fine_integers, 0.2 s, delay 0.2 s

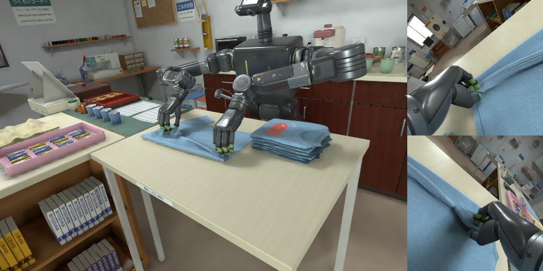R 529 -198 22, 14 0 -99, 99 -3 14, 17, tips 15 31 124, 21 62 125, 4 63 125, -12 62 122, -28 65 109. L 577 98 21, 13 0 -99, -99 2 -13, 9, tips 15 -35 124, 21 -59 126, 4 -60 125, -12 -59 122, -28 -61 109. Base. Camera 1166 540 404, -68 -61 -40, -62 77 -11
52918,-19823,2248,21751,21189,1526,1659,1496,3091,12419,2088,6240,12536,370,6261,12510,-1237,6186,12163,-2753,6474,10934,57666,9816,2092,-21304,21784,-1389,928,1486,-3494,12420,2112,-5882,12558,423,-5961,12533,-1235,-5860,12172,-2828,-6115,10938,0,0,0

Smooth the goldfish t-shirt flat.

49605,-19522,2582,22735,22147,-509,4219,1488,1846,12413,2088,7564,12532,369,7567,12506,-1237,7553,12157,-2773,7864,10960,55137,8989,2368,-22189,22686,543,3808,1538,-2037,12478,2112,-7282,12558,423,-7361,12533,-1237,-7374,12172,-2759,-7552,10951,0,0,0
